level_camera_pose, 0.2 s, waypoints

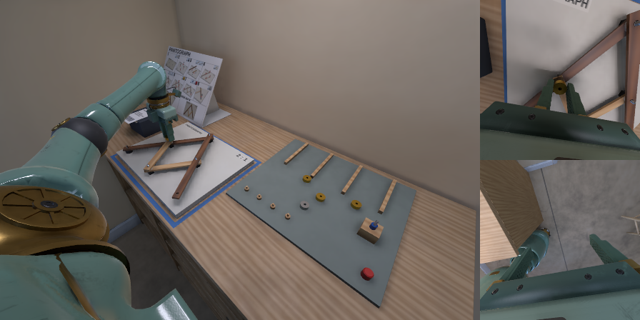R 536 212 -201, 0 100 0, 73 0 -69, 110. L -264 395 622, 1 100 0, 75 -1 -66, 25. Base. Camera 1310, 0 63 77, 100 0 0
R634553200500600500573500431110 L434599405501600500575499434025 B500500500

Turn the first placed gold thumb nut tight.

L433599405500600500498500400019
